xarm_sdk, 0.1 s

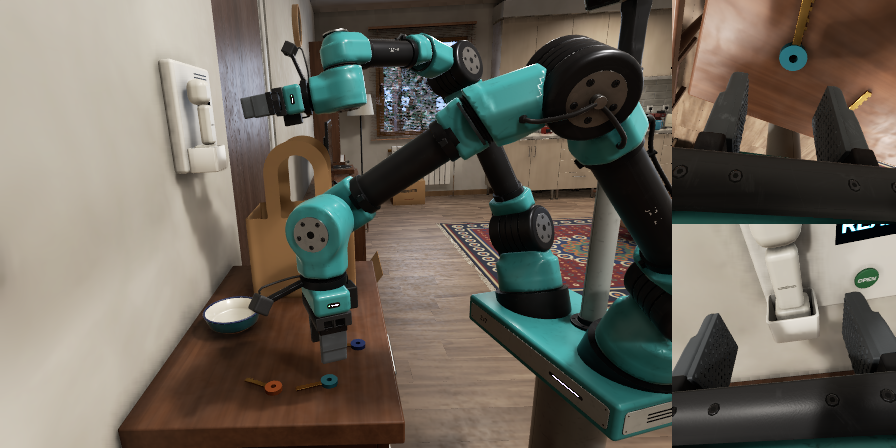R 712 -170 443, 96 -26 -13, -26 -97 0, 84. L 650 154 81, -1 1 -100, 6 -100 -1, 52. Camera 755 698 429, -22 -94 -27, -97 24 -5
right.set_servo_cartesian([712.4, -169.8, 443.4, 179.3, -82.4, -14.3])
right.set_gripper_position(759)
left.set_servo_cartesian([649.7, 153.8, 81.5, -179.6, 0.4, 3.2])
left.set_gripper_position(471)

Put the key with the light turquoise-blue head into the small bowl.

right.set_servo_cartesian([712.3, -169.7, 443.6, 179.3, -82.4, -14.3])
left.set_servo_cartesian([653.7, 145.5, 56.5, -179.7, 0.2, 3.4])
